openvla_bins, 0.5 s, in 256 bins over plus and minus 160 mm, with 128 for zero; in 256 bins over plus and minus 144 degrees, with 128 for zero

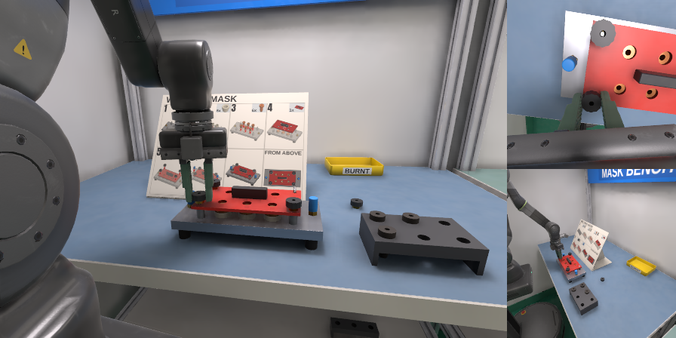R -101 47 487, 2 96 28, 100 -3 5, 25. Base. Camera 265, -2 -96 -28

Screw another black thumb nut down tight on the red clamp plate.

128 127 128 129 181 143 0 128 128 128
